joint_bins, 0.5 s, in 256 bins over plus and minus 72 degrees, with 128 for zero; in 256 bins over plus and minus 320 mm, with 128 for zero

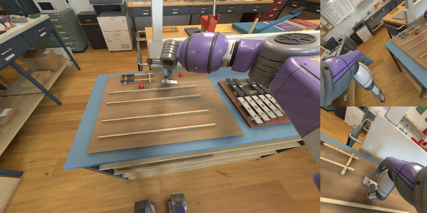R joints 117 28 -101 81 52 -67 80, 658 -115 29, 1 0 -100, 97 -26 1, 16, tips 17 25 106, 17 69 107, 6 43 75, -10 40 66. L joints 126 107 -63 119 96 -85 14, 352 444 262, 0 0 -100, -100 0 0, 96, tips 15 12 123, 21 -106 124, 4 -106 125, -13 -107 122. Torso joints 398. Base. Head -8 52. Camera 171 -10 410, 61 -9 -79, -14 -99 0

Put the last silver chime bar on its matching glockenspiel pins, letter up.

124 127 127 126 124 130 130 42 128 128 128 128 128 128 128 128 128 128 128 128 128 128 128 128 128 128 128 255 128 128 128 128 128 128 128 128 128 128 128 128 128 128 128 128 128 128
